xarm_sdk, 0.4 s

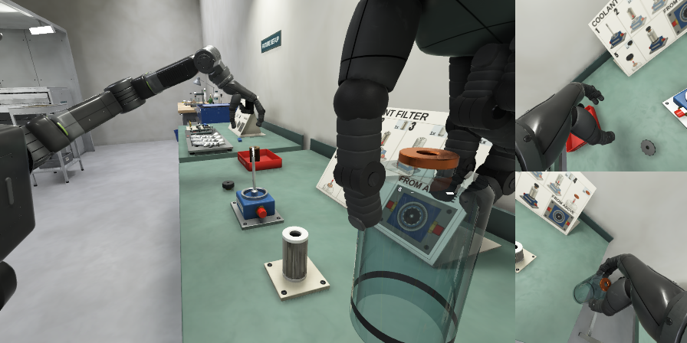R 561 -419 1125, 0 -1 -100, 100 1 0, 50, tips 15 13 124, 24 78 125, 7 78 125, -10 43 56, -22 42 51. L 645 299 1067, 1 1 -100, -100 3 -1, 68, tips 15 -6 125, 23 -89 126, 6 -88 125, -10 -40 66, -21 -39 59. Camera 440 -517 1183, 27 91 -32, 96 -29 -3
right.set_servo_cartesian([560.5, -418.9, 1125.4, 179.9, 0.3, 90.3])
right.set_gripper_position(443)
right.move_thumb(15.3, 12.9, 124.4)
right.move_index(24.4, 77.5, 125.4)
right.move_middle(6.5, 78.3, 125.1)
right.move_ring(-9.8, 43.0, 55.9)
right.move_little(-22.0, 41.9, 50.5)
left.set_servo_cartesian([645.4, 299.3, 1067.3, -179.5, 0.5, -91.9])
left.set_gripper_position(601)
left.move_thumb(14.6, -5.5, 124.7)
left.move_index(23.5, -88.5, 125.6)
left.move_middle(6.3, -88.3, 125.3)
left.move_ring(-9.9, -40.3, 65.7)
left.move_little(-21.0, -38.7, 59.5)

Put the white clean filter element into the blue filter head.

right.set_servo_cartesian([560.4, -419.0, 1125.8, 179.9, 0.3, 90.3])
right.set_gripper_position(310)
right.move_thumb(17.0, 43.9, 117.5)
right.move_index(21.5, 61.8, 123.2)
right.move_middle(5.8, 63.2, 121.1)
right.move_ring(-10.0, 42.8, 55.8)
right.move_little(-21.3, 41.1, 50.8)
left.set_servo_cartesian([623.4, 213.8, 1094.6, -179.9, 0.2, -100.0])
left.set_gripper_position(602)
left.move_thumb(14.7, -5.3, 124.7)
left.move_index(23.4, -88.1, 125.6)
left.move_middle(6.3, -87.9, 125.3)
left.move_ring(-10.0, -40.5, 65.4)
left.move_little(-20.6, -38.7, 59.4)
